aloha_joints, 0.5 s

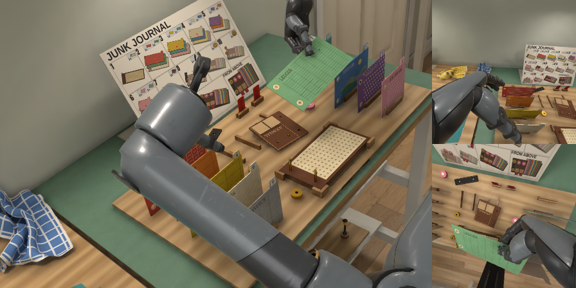R joints 67 59 -50 78 -70 105 -107, 502 -116 1000, -69 57 -44, 39 -22 -89, 0, tips 17 41 123, 24 52 124, 6 52 124, -13 51 120. L joints 11 74 25 91 -82 87 -154, 503 377 1088, -2 -61 -79, -98 -12 12, 96, tips 17 13 122, 29 -106 123, 6 -107 125, -18 -107 121. Torso joints 555. Base. Camera 58 865 1581, 49 -63 -61, -84 -52 -14
[0.189, 1.290, 0.434, 1.581, -1.426, 1.517, -2.694, 1.00, 0.017, 0.013, 0.122, 0.029, -0.106, 0.123, 0.006, -0.107, 0.125, -0.018, -0.107, 0.121, 1.177, 1.022, -0.879, 1.353, -1.222, 1.840, -1.864, 0.00, 0.017, 0.041, 0.123, 0.024, 0.052, 0.124, 0.006, 0.052, 0.124, -0.013, 0.051, 0.120, 0.555, 0.000, 0.000, 0.000]

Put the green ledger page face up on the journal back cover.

[0.185, 1.287, 0.435, 1.584, -1.427, 1.515, -2.695, 1.00, 0.017, 0.013, 0.122, 0.029, -0.106, 0.123, 0.006, -0.107, 0.125, -0.018, -0.107, 0.121, 1.161, 0.894, -1.007, 1.345, -1.035, 1.838, -1.675, 0.00, 0.023, 0.076, 0.102, 0.022, 0.030, 0.113, 0.006, 0.042, 0.118, -0.013, 0.047, 0.118, 0.556, 0.000, 0.000, 0.000]
